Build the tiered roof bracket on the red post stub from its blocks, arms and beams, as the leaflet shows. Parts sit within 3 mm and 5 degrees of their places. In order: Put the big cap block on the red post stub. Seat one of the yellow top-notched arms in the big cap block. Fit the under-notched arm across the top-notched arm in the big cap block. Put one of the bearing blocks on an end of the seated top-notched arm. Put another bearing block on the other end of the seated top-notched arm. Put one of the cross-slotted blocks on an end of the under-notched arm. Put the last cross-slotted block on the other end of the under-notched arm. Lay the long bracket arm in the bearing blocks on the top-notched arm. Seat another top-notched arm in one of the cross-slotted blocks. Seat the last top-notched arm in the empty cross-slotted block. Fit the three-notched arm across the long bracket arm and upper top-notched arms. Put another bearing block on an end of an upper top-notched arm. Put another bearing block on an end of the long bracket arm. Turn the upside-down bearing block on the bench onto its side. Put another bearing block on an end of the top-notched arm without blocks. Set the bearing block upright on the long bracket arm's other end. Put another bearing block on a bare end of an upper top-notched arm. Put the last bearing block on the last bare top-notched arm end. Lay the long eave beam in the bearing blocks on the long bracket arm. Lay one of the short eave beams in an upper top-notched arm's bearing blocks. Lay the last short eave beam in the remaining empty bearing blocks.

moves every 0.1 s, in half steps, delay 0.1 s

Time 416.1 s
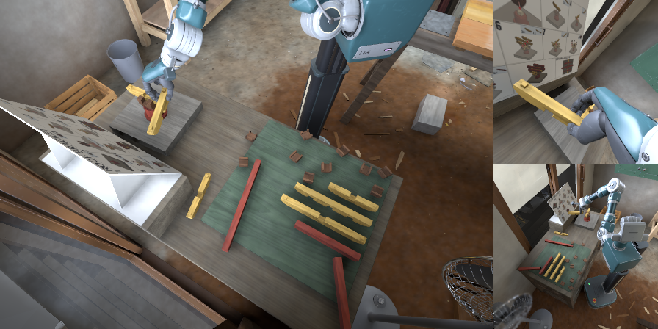C562 R428653398499600496402500519015t515532624i524563625m506562625r490543556l478542551e496555448

R458484578500524500500e498524551
R467488565500520500500e482564587
R470492561500516500500e474602608
R470500563500516500500e476624604
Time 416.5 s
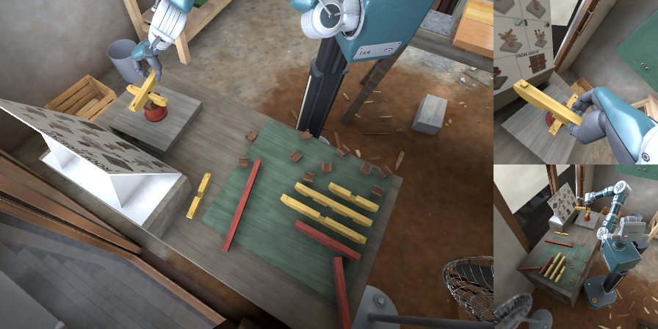C562 R421651411499600495405501531015t515532624i524563625m506562625r490543556l478542551e494567465

R467506565501518503500e477642590
R468510561501518503500e481656574
R479530545500514500500e484622541
R488554525500508500500e486568510
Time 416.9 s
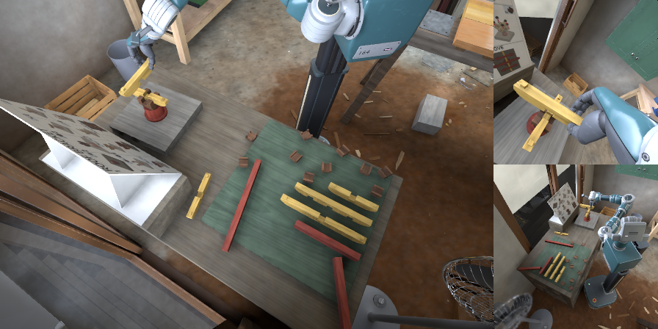C562 R415655424499600495409501542015t515532624i524563625m506562625r490543556l478542551e491596481

R497562507502504501500e488534498
R502556501
R503538499
R501520498
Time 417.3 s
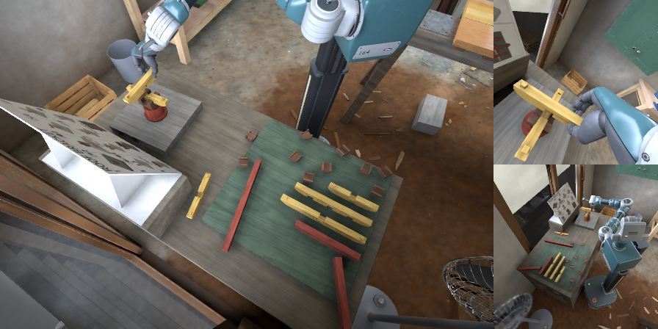C562 R414667425499600495410501544015t515532624i524562625m506562625r490543556l478542551e490601481

R501508498
hold
R503498499499500502500
hold
